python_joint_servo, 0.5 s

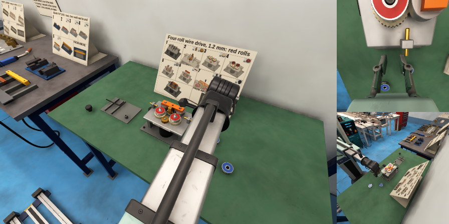R joints -4 91 87 87 11 -90 -86, 683 91 62, 0 19 -98, 100 0 0, 30. Torso joints 650. Base. Camera 343 -3 546, 58 37 -72, 52 -85 -2
arm.servo_j([-0.076, 1.580, 0.087, 0.087, 0.188, -1.563, -1.494])
arm.gripper.move(0.030)
torso.move(0.650)
base.move(0.000, 0.000, 0.000)

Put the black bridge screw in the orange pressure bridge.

arm.servo_j([-0.085, 1.561, 0.087, 0.087, 0.201, -1.542, -1.484])
arm.gripper.move(0.018)
